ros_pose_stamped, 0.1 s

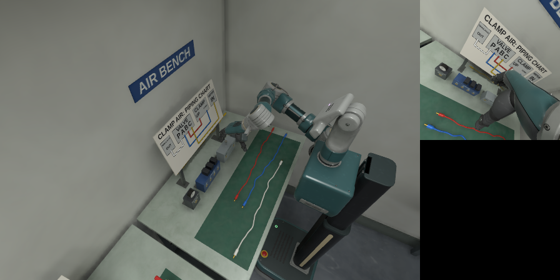R 419 49 355, 0 0 -100, 100 0 0, 96, tips 15 -12 123, 21 106 124, 4 105 125, -13 106 122, -28 104 102. Base. Camera 124 609 1081, 41 -54 -74, -84 -54 -7
pose: {position: {x: 0.4185, y: 0.0489, z: 0.3546}, orientation: {x: -0.707, y: -0.707, z: 0.000, w: 0.001}}
gripper: {position: 0.0960}
thumb: {thumb_x: 0.0150, thumb_y: -0.0120, thumb_z: 0.1231}
index: {index_x: 0.0209, index_y: 0.1056, index_z: 0.1242}
middle: {middle_x: 0.0040, middle_y: 0.1051, middle_z: 0.1253}
ring: {ring_x: -0.0125, ring_y: 0.1064, ring_z: 0.1216}
little: {little_x: -0.0282, little_y: 0.1043, little_z: 0.1022}
base: {forward: 0.0000, left: 0.0000, turn_left: 0.000}

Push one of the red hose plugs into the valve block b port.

pose: {position: {x: 0.4185, y: 0.0490, z: 0.3546}, orientation: {x: -0.707, y: -0.707, z: 0.000, w: 0.001}}
gripper: {position: 0.0788}
index: {index_x: 0.0159, index_y: 0.1056, index_z: 0.1242}
middle: {middle_x: 0.0050, middle_y: 0.0521, middle_z: 0.1023}
ring: {ring_x: -0.0115, ring_y: 0.0584, ring_z: 0.1116}
little: {little_x: -0.0251, little_y: 0.0714, little_z: 0.1082}
base: {forward: 0.0000, left: 0.0001, turn_left: 0.000}
